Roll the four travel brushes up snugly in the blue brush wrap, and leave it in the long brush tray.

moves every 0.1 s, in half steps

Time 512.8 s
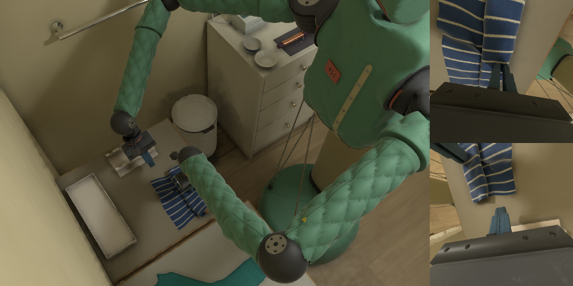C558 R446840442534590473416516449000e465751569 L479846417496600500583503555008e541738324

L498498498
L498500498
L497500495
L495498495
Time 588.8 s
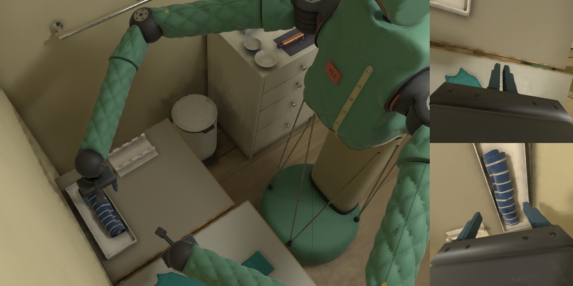C558 R408826405493600496416492447089e450744525 L467834358481588543582491556008e588749289

R499486524
R501492513
hold
hold
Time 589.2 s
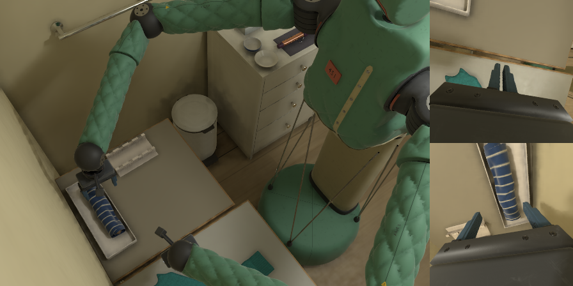C558 R407824408492600496416491447089e450743528 L467834359481588543582491556008e588749289

hold
R508488508500500502500e498496491 L510488502498500500512
R517478516498500502509 L517476506494500501535
R527466527 L522464511492500500500
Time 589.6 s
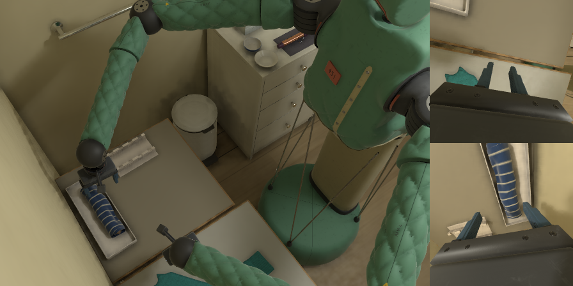C558 R409822411492600495416490447090e450741531 L468832359481590540582492556043e589747288

R536460533500500502514 L526456512490502500531
R537458537499500504500 L528456513488502499500
R535462535500500502506 L530458511488500497514e492468498
R535464535500500502500 L530456511490500498500e492468498
